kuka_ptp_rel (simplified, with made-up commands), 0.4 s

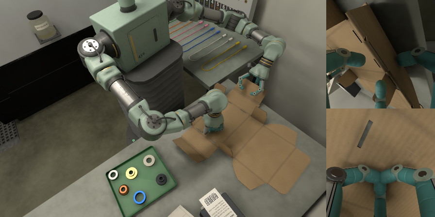R joints 70 8 -93 86 -140 99 141, 464 30 1, 0 0 -100, 3 100 0, 0, tips 0 -6 131, 5 3 132, -6 3 132. L joints 40 56 -43 85 -108 96 74, 473 306 51, -2 -61 -80, 3 80 -61, 48, tips 0 33 133, 28 -16 132, -28 -16 133. Torso joints 365. Base. Camera 719 -405 869, -49 34 -80, 68 72 -12

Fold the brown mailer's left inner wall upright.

R: GRIP(21.6)
L: PTP_REL {A1 5.46, A2 -0.53, A3 -1.95, A4 10.00, A5 -6.00, A6 3.22, A7 12.25}
L: GRIP(48.2)
